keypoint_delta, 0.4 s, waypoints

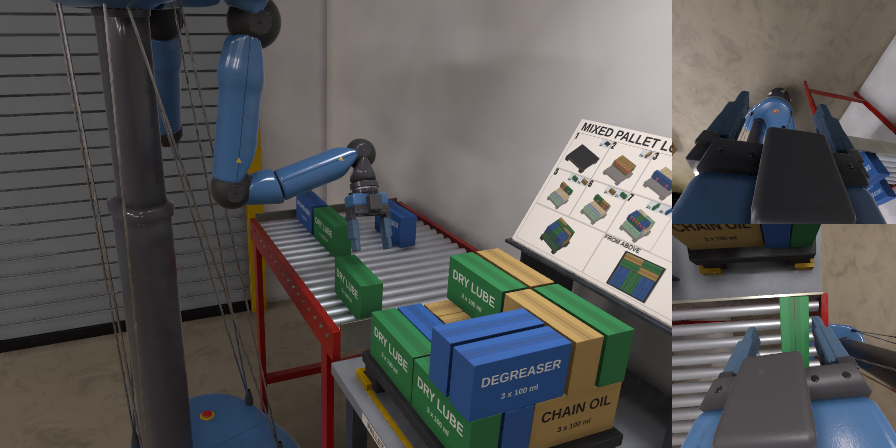R 89 516 1273, 12 88 -45, -89 -11 -45, 76. L -630 495 2053, 0 100 0, 93 0 38, 94. Base. Camera 687, 0 34 94, 100 -1 0

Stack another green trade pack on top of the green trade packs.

R463552517514489492504510514 L500500500 B500500500
